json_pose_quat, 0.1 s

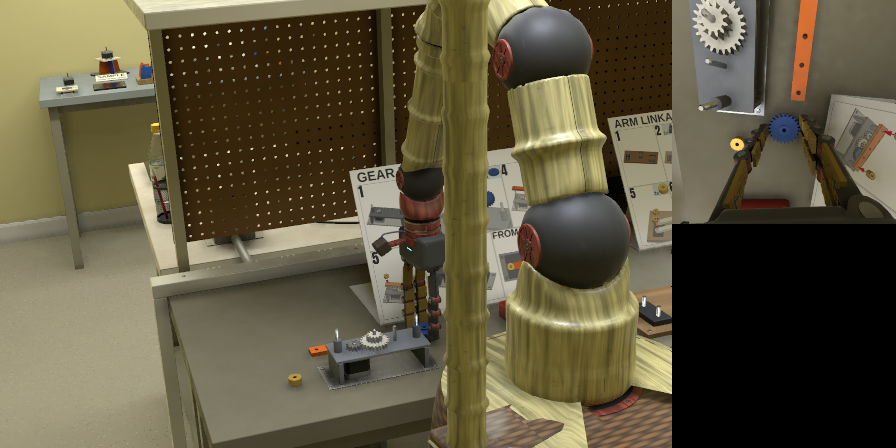R 520 -69 29, -1 0 -100, 100 -1 -1, 50. Base. Camera -763 663 783, 86 -38 -35, -42 -91 -5
{"arm": {"position": [0.520, -0.069, 0.029], "rotation": [0.004, -0.711, -0.704, 0.002], "gripper": 0.050}, "base": [0.000, 0.000, 0.000]}

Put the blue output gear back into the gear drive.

{"arm": {"gripper": 0.042}}
